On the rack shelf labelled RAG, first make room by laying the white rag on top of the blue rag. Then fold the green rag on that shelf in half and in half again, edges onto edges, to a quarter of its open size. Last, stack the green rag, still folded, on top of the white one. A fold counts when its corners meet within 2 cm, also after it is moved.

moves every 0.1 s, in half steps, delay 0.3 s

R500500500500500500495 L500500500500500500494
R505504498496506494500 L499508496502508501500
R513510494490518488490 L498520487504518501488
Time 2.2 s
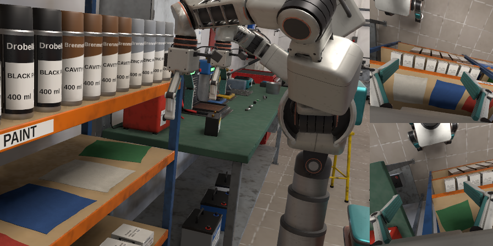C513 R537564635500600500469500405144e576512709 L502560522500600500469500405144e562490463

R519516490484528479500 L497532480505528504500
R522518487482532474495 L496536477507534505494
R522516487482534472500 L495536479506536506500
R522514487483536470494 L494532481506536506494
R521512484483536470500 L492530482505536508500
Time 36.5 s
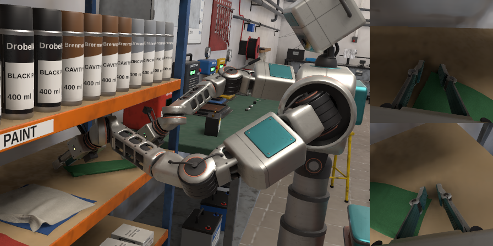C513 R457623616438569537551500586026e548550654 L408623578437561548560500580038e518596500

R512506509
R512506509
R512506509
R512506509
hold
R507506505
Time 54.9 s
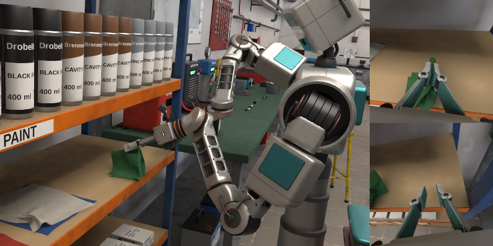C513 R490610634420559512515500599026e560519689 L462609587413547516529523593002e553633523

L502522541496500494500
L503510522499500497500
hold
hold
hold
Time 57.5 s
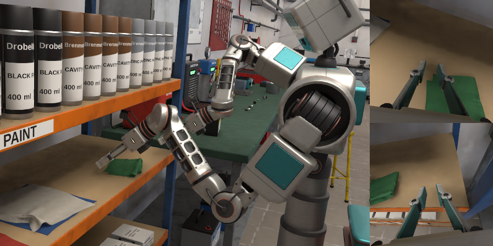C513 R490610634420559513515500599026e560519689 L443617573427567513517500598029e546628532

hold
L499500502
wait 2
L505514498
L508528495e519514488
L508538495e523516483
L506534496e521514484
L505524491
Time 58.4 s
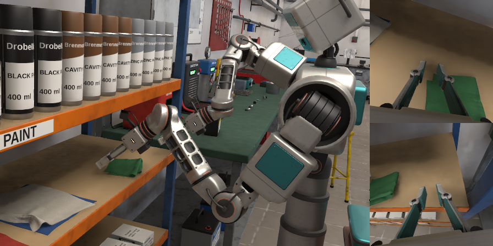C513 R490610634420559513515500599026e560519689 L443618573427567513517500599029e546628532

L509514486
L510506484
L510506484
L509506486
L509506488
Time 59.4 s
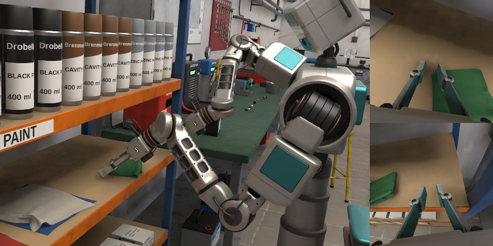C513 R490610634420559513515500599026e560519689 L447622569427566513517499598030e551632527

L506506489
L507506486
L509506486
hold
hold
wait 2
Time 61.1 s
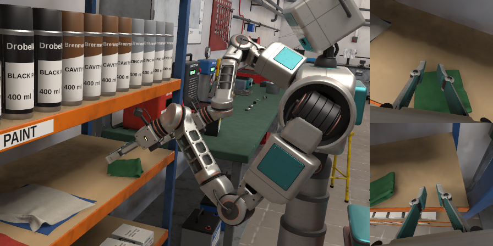C513 R490610634420559513515500599026e560519688 L450613580421560510512500599032e551631534

L523502583502492513500e505492534
L513502545e500496513
L505502515501498503500e497498503
hold
hold
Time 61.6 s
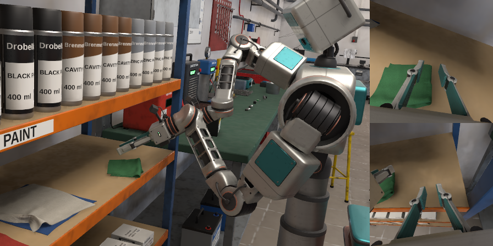C513 R490610634420559513515500599026e560519688 L456612601414550503504500600039e554630545

L500500500
L500500500
R514500507500504500500e502490494 L505502481500496500497
R538500518500508500500e508474490 L515504448500490500500
R564498528500512500500e512462485 L525506413500482500495
R577496534500516500500e514456484 L530506394500478500500
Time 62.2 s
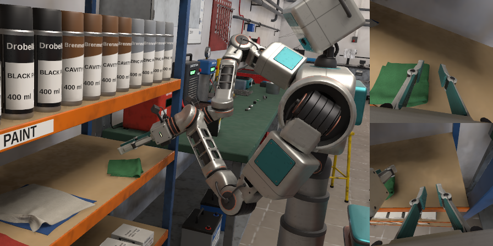C513 R490610634420559513515500599026e560519689 L456613602413550503503500600039e553630546

R582496538500518500500e513460481 L533506386500474500497
R582498538500518500500e511466483 L531508386498474499500
R584498539500518500500e511472483 L527506403498478499500
R584496537500518500500e510472484 L516504438
R584498539500518500500e507478486 L508502471
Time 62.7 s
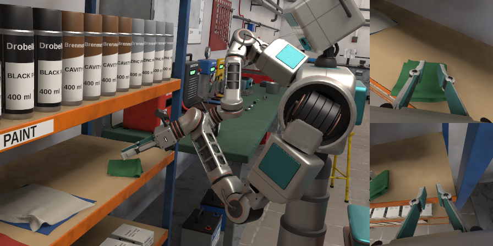C513 R501610639421559518523500597026e562512686 L460613587414550494493499600032e559634541

R583498541501520498500 L503500492500496500500
R569498533503516499500
R544498520
hold
hold
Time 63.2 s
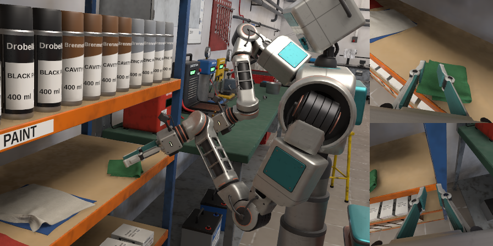C513 R518609647424559527534501594026e564507684 L464614575415550486483500599032e564636537

R502500501500502500500
R500500500
hold
L498504499
L495524502504496499500
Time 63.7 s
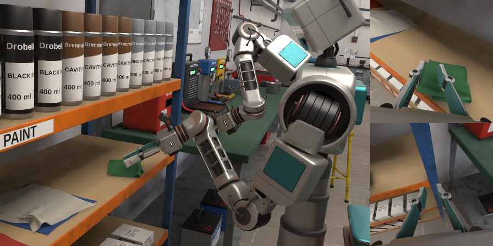C513 R523609649425559532539500592026e564506682 L464614575415550485483500598031e564636538

L492546504508494501500
L494556504
L497550503506498502500
L499532502
hold
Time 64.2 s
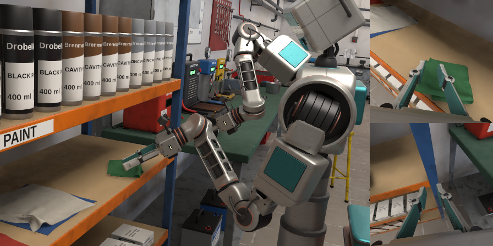C513 R523609649425559532539500592026e564506682 L463618575415550484481497598032e565637537

hold
hold
L499508504501500498490
L497508508501500498490
L498508512501500498490
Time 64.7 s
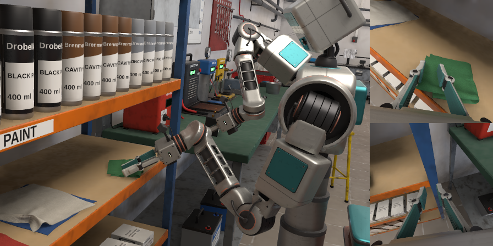C513 R523609649425559532539500592026e564506682 L463623575414549485480495598031e566638534

L497506514501500498490
L496506516501500496490
L497506514501500496490
L497506514501500498494
L498506512501500498494
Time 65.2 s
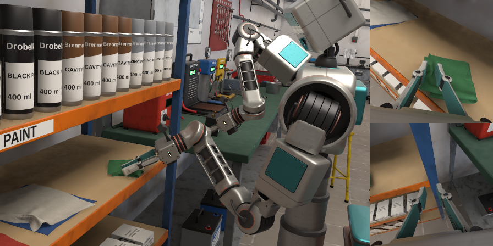C513 R523609649425559532539500592026e564506682 L463623577414549484480496598016e566638534

L497506509
hold
hold
L499506504501502498490
hold
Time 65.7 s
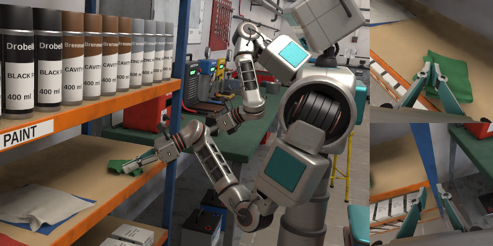C513 R523609649425559532539500592026e564506682 L462623579415549484479496598006e565637537

hold
L499490504496502499500
L500474506494504498500
L498458512491506501500
L498446516492506505500
L500442523493506512500
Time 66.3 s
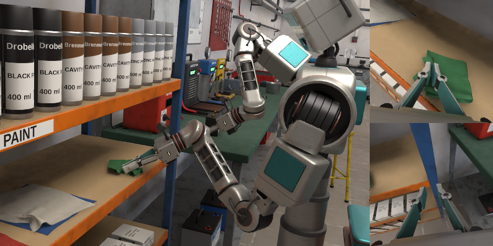C513 R523609649425559532539500592026e564506682 L462623579415550485480496598004e565637537

L499442527496506516500
L499458521497504514500
L500474513
hold
hold
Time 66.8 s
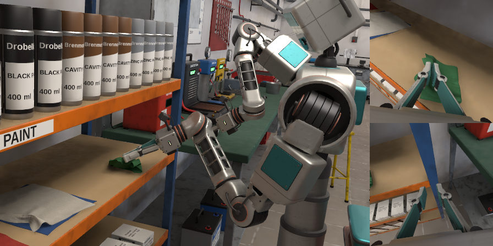C513 R523609649425559532539500592026e564506682 L462613583412545486484500599003e561635540

hold
hold
L500526489505496493500
L501548481509492486500
L502562477510492484500
L501558481509492488500
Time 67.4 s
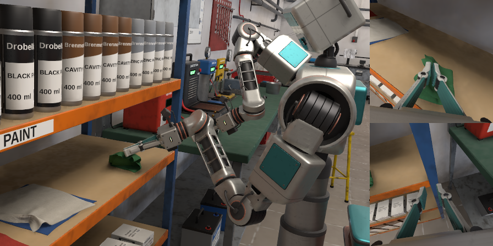C513 R523609649425559532539500592026e564506682 L462610584410542486485500599003e560634540

L501550485
L502540490503498497510
L502526490501500498506
L502514488501500498511
L502504488
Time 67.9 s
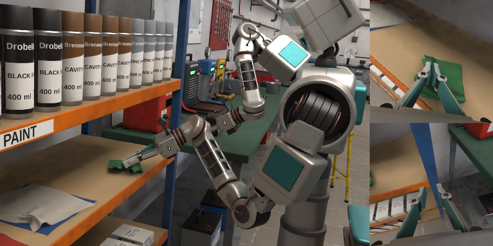C513 R523609649425559532539500592026e564506682 L462620581414549485480496598003e564636539

L502502488500500500518
L503502486
L501502485500500500503
L501494485
L501486485
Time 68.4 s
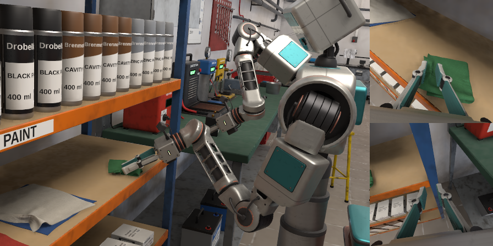C513 R523609649425559532539500592026e564506682 L462623579415550485480495598027e565637537

L503474486
L503466486
L503470491
hold
hold
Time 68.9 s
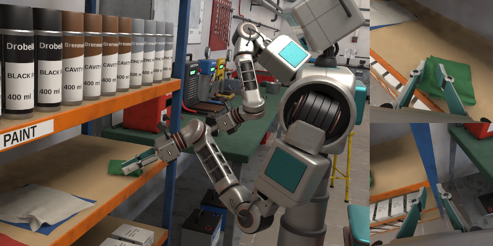C513 R523609649425559532539500592026e564506682 L463621576415550485480495598029e566637535

hold
hold
L499512480494510498500
L498524463490520498500
L499534461
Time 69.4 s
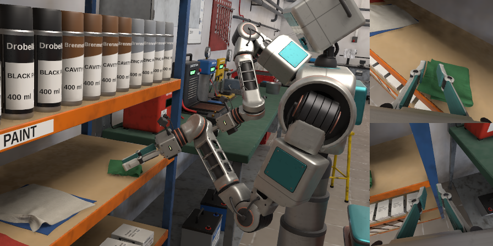C513 R523609649425559532539500592026e564506682 L463617575415550485480495598029e565637537

L499536472
L501526481498506499500
L502516477
L501506468
L502506465
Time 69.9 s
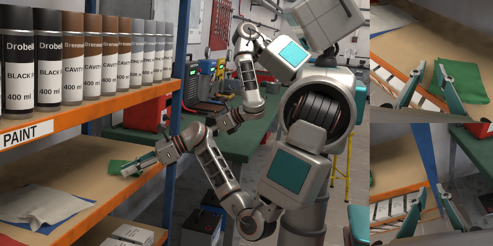C513 R523609649425559532539500592026e564506682 L463622569414550490489500599029e566638526

L500506464
L500504466
L500494477
L500482489
L498472506498498499500
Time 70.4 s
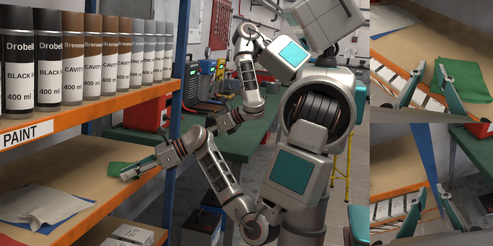C513 R523609649425559532539500592026e564506682 L464623564414549491490499599030e568639520

L497468520500496500503
L496472535500492500500
L494480545500490500500
L495488538
L497494525500494500500
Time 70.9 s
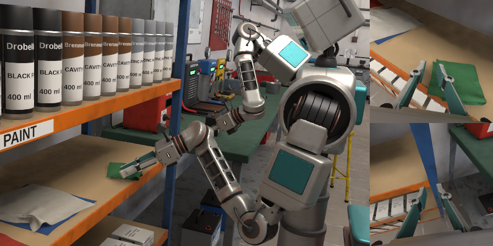C513 R523609649425559532539500592026e564506682 L463619563414550490489500599032e566639522

hold
hold
L500500500
hold
hold
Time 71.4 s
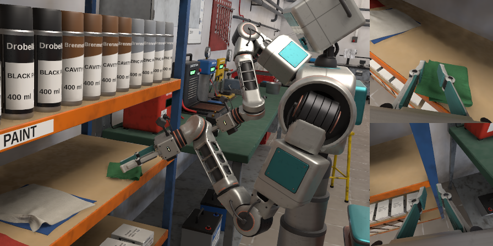C513 R523609649425559532539500592026e564506682 L463617569415550486484500599033e564637531

hold
L501516492504498501491
L501532485508496501500
L501540485
L502538490
L501526496
hold
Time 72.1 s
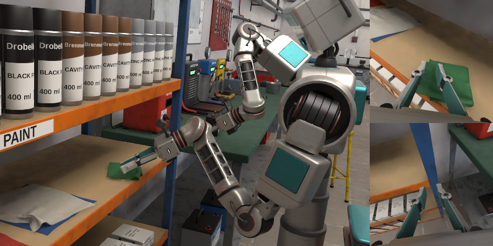C513 R523609649425559532539500592026e564506682 L463619568414550486483498599024e565638529

hold
hold
hold
L499506504499500497490
R500500500 L497506508499500497490
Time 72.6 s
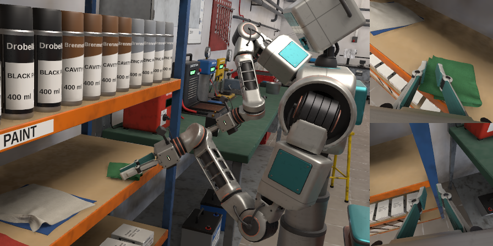C513 R523609649425559532539500592026e564506682 L463623567414549487482496598023e567639526

L498506510499500497490
L498506512501500498493
L498506512501500498493
L497506514501500498494
L498506510
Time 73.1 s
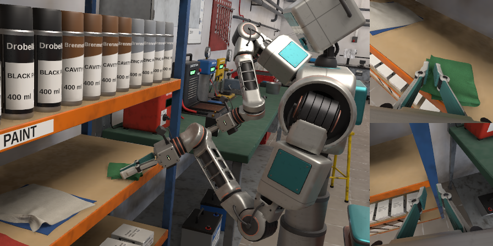C513 R523609649425559532539500592026e564506682 L463623568414550486482496598013e567639527

hold
hold
L499506502498500499490
hold
hold
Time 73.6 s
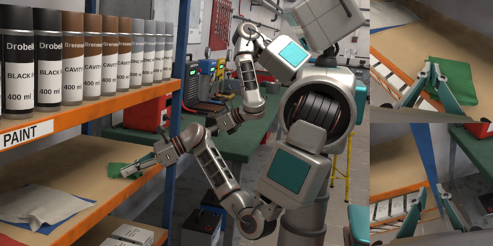C513 R523609649425559532539500592026e564506682 L462623569414550486482496598005e566638528

hold
hold
L499490504497504497500
L500474506494506498500
L498458512493506502500
L500446517494504506500
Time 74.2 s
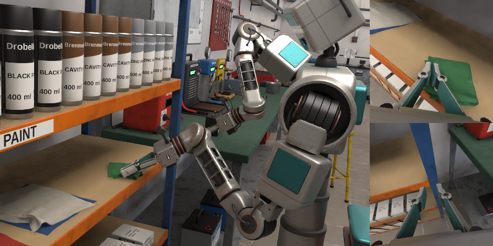C513 R523609649425559532539500592026e564506682 L462623569414549486482496598003e566638528

L500440523493504512500
L501442528496504516500
L498456523497504514500
hold
hold
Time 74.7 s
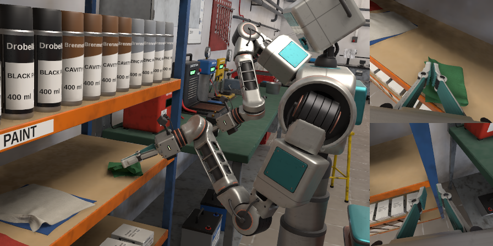C513 R523609649425559532539500592026e564506682 L462614572412546487485500599003e563637531

hold
hold
L497482533500504506500
L493464566499508515500
L491456588498510516500
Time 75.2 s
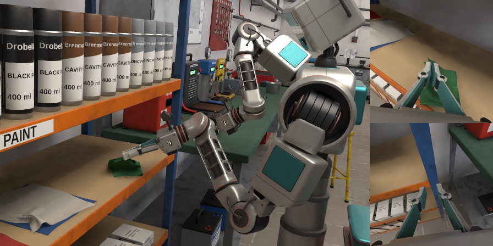C513 R523609649425559532539500592026e564506682 L462610575410542488487500599003e561636531

L489460594498512516500
L490470592500512513500
L489482588499512508500
L489496588500512500500
L487510589499512496500
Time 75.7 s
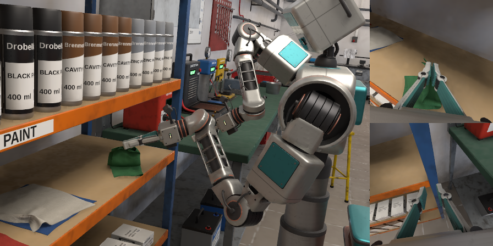C513 R523609649425559532539500592026e564506682 L460604588406534492492500600003e557634536

L488526587500512489500
L486538584501512485500e468474529
L488548579501512481500e453468517
L487552572501510479500e445464510
L487556565499510478500e452464510
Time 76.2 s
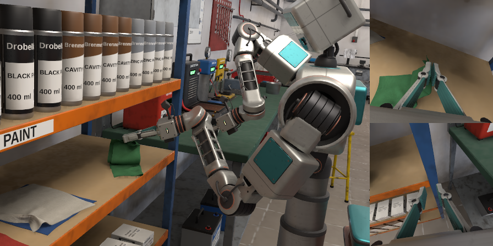C513 R523609649425559532539500592026e564506682 L458605606406535499499500600003e553629544

L488554562499508478500e454464511
L490548558499508485500e462468512
L490538556499508491500e465470509
L491532554499508496500e472474511
L494526553501508496500e473472509
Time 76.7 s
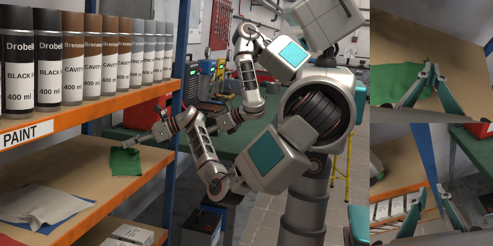C513 R523609649425559532539500592026e564506682 L455615620412547504505500600003e544623547

L495518538
L496510522501504498500
hold
hold
hold
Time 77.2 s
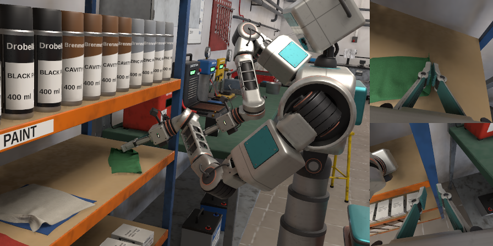C513 R523609649425559532539500592026e564506682 L454621630414550508509500600003e538617550

L501498504500500500510e494494500
L500498511500500500524e489490500
L499498515e484484503
L499496515500500500533e483484505
L500492513e487486506
L500484511e491486507
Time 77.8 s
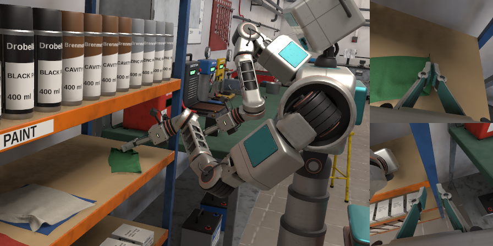C513 R523609649425559532539500592026e564506682 L453621631414550509510500599003e536616550

L501470503e486484503
L502460490500498500500e489488500
L506466460500490500500e500504494
L511474429500480500500e515520488
L517486406500472500500
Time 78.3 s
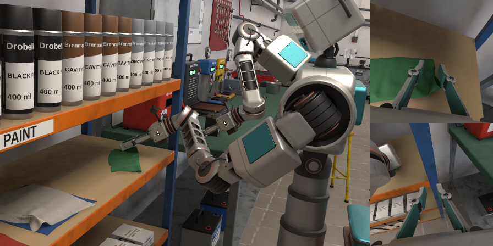C513 R523609649425559532539500592026e564506682 L453619633414550509510500599036e534613551

L517492394500468500503
L519494390500466500503
L517494394500466500500
L513496422500474500500
hold
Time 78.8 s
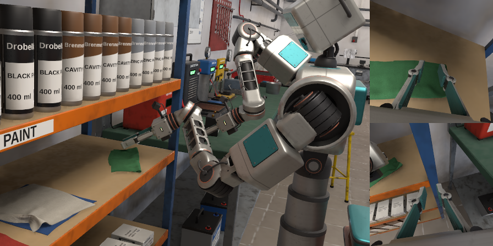C513 R523609649425559532539500592026e564506682 L456614620414550498498500600036e536616549

hold
hold
hold
L501500498
hold
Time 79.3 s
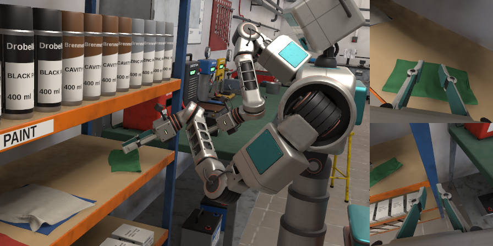C513 R523609649425559532539500592026e564506682 L458613606415550486483499599039e541621547

hold
L498518512
L497536525500502500500
L497548533
L497548531
L499542521
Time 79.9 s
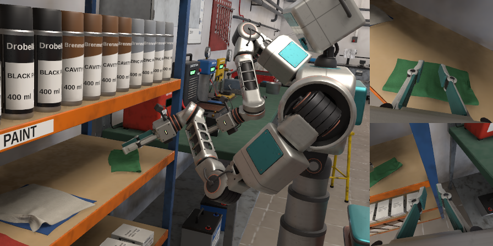C513 R523609649425559532539500592026e564506682 L458614607415550485482500598039e541621548

L498534510
L499524504
hold
hold
L500506500
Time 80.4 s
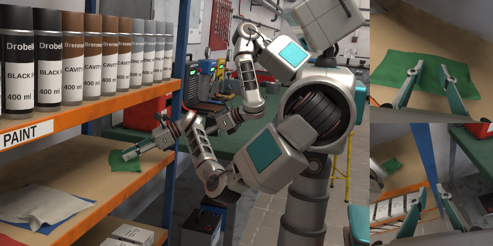C513 R523609649425559532539500592026e564506682 L458623611415550485483500599039e542621548

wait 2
Le492496493
Le481490487
Le473484482
L500500500
L500488500
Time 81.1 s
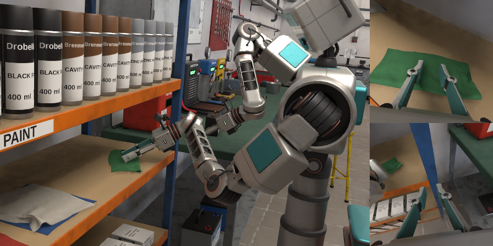C513 R523609649425559532539500592026e564506682 L458623611414550485483500599039e541621548

L501484498501498498500
L501484496500494500500
L504494495
L503506497500494500500
L501514498
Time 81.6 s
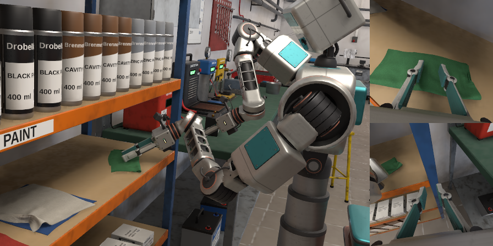C513 R523609649425559532539500592026e564506682 L458622611415550485483500599039e538619546

L500516500
L500514500
L500510500
hold
hold
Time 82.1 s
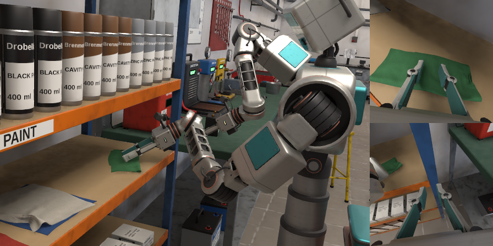C513 R523609649425559532539500592026e564506682 L458622611415550483480500598039e539619547

L498506499498500499490
L498508499498500499490
L496508499501500498490
L496508499501500498490
L494508498501500498490
